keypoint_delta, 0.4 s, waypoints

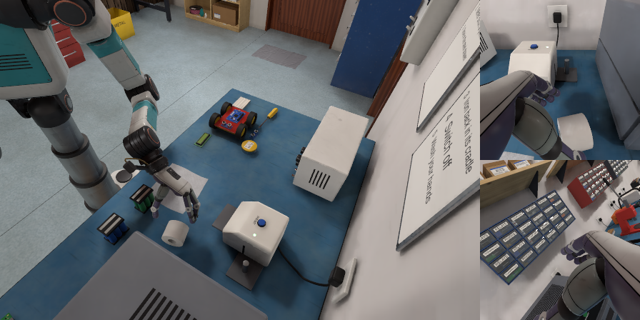R -459 286 206, 96 17 -22, -20 -13 -97, 93, tips 15 -10 122, 21 103 119, 4 105 123, -13 105 119, -28 101 98. L -151 646 355, -8 82 -57, -99 0 13, 90, tips 15 5 122, 21 -99 120, 4 -100 123, -13 -100 120, -28 -98 100. Camera 740, 3 75 66, 100 -5 0

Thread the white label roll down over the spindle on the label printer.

R500500500 L500532492511500498494499503t500496500i500503501m500503500r500505500l500501501
